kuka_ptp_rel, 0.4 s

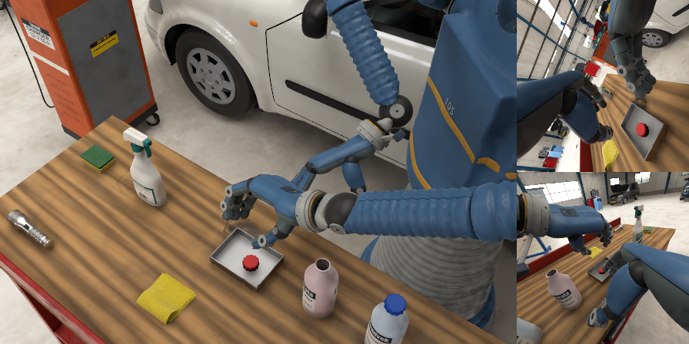R joints 116 -3 60 121 40 68 -3, 524 231 147, 18 62 -77, 96 -29 0, 131, tips 27 -4 198, 37 153 200, 7 153 200, -22 153 194. L joints 136 46 23 114 121 -6 134, 719 254 179, 54 -3 -84, -34 91 -25, 59, tips 26 -32 198, 37 -117 200, 7 -117 200, -22 -118 194. Torso joints 330. Camera 769 995 1213, -7 -66 -75, -99 13 -3

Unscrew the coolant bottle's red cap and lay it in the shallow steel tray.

END
